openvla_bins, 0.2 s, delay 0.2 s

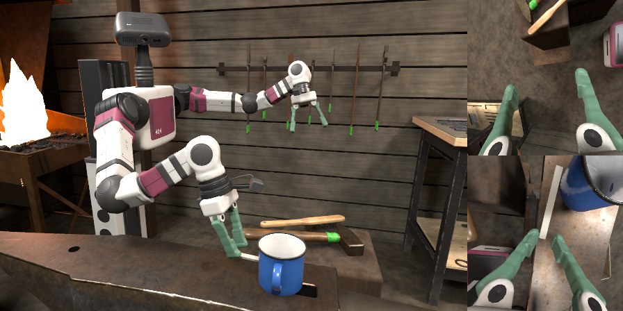R 6 191 646, 32 94 13, -38 25 -89, 24. L 269 -103 1101, 14 98 -13, -97 16 19, 100. Camera 1185, 0 -96 -27

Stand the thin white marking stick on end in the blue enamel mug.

129 133 129 128 128 128 61 128 128 128 128 128 128 255
